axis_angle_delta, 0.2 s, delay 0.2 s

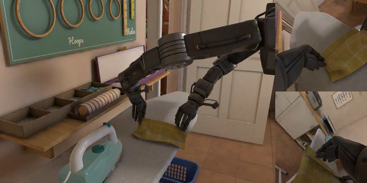R 358 179 935, 27 31 -91, -6 95 31, 0, tips 14 37 105, 20 41 105, 6 39 106, -11 38 103, -23 40 92. L 546 195 938, -13 30 -94, -7 95 31, 0, tips 14 -36 105, 20 -42 106, 5 -38 105, -11 -38 102, -23 -40 92. Base. Camera 79 1016 1366, 48 -82 -30, -86 -50 0

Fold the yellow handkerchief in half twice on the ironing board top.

right position: 0.4 -2.2 -1.6; rotation: 0.93 -0.14 0.34 1.9; thumb: 0.2 2.4 -1.1; index: -0.5 -1.3 -0.6; middle: -0.2 -0.7 -0.4; ring: 0.0 0.0 0.0; little: 0.0 0.0 0.0
left position: 0.4 -2.0 -1.5; rotation: 0.98 0.17 0.05 1.7; thumb: 0.2 -2.3 -1.1; index: -0.3 1.3 -0.5; middle: -0.1 0.5 -0.3; ring: 0.0 0.0 0.0; little: 0.0 0.0 0.0
base: 0.0 0.0 0.0
